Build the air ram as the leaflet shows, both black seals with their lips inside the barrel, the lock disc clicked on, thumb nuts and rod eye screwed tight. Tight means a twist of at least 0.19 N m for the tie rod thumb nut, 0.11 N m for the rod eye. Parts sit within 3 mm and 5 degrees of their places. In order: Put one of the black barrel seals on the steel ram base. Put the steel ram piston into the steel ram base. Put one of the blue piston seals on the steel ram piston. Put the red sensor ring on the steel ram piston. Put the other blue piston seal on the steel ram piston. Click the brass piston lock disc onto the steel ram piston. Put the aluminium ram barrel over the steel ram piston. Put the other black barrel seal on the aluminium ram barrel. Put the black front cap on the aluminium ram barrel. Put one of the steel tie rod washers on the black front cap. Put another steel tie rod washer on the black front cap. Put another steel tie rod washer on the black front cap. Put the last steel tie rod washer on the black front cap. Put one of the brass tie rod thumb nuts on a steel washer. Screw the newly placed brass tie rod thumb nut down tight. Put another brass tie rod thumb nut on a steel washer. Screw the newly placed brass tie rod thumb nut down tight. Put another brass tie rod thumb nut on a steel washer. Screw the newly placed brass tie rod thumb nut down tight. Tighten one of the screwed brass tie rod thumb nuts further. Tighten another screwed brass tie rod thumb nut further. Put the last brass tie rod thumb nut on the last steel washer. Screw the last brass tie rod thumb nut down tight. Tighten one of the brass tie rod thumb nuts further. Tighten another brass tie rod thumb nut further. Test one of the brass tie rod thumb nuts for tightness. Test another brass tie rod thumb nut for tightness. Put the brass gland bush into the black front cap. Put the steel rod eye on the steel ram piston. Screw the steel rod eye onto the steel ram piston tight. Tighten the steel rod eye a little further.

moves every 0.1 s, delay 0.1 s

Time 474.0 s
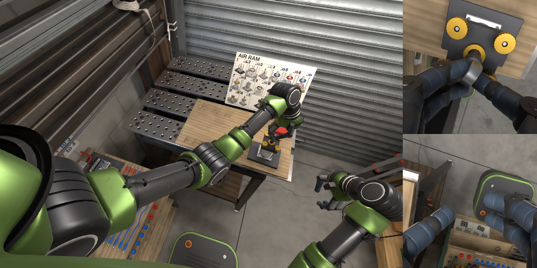C557 R605669292500600500505500400029t500476645i512522646m488522647e552658223 L578666353488599498597511479000t500508644i512492646m488492645e502625303

hold
L498499499
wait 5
Lt500495498i500507497m500501500
Lt500499499i500502499
Lt500501500i500499500m500499500
Lt500502500i500498500m500498500
Lt500503500i500496500m500496500
Lt500505500i500494500m500495500
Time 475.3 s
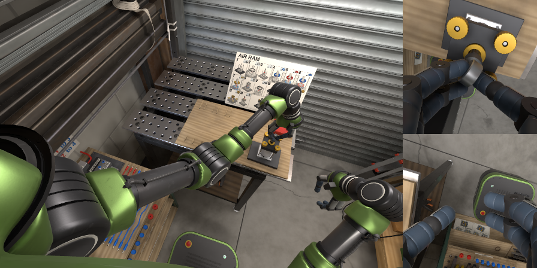C557 R605669292500600500505500400029t500476645i512522646m488522647e552658223 L578666353488599498597511479002t500510644i512490646m488491645e502625303

Lt500516501i500484500m500485501
Lt500522501i500475500m500478502
Li500482500m500482501
Lt500509500i500491500
Lm500496500
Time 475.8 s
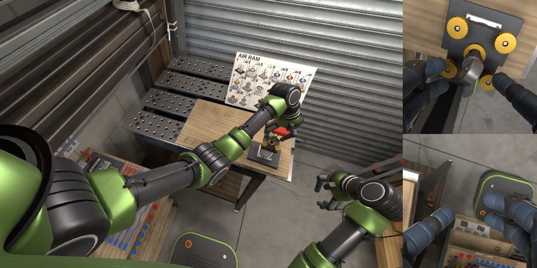C557 R605669292500600500505500400029t500476645i512522646m488522647e552658223 L578666353488599498597511479047t500532645i512467646m488470646e502625303

hold
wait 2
L506499497500499497500t500505500i500495500m500494500
L512499496500498494500t500514500i500487500m500486500
L512499496t500521500i500479500m500479500
L506499498501499497500t500525500i500476500m500475500
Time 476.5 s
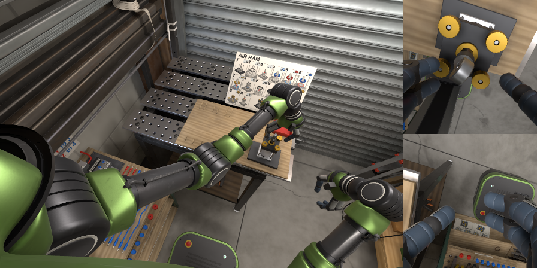C557 R605669292500600500505500400029t500476645i512522646m488522647e552658223 L580666353492600498598507480067t500543646i512459647m488459647e502625302

Li500482500
hold
hold
L499499499
L506501497500498496500
L512503496501497493500
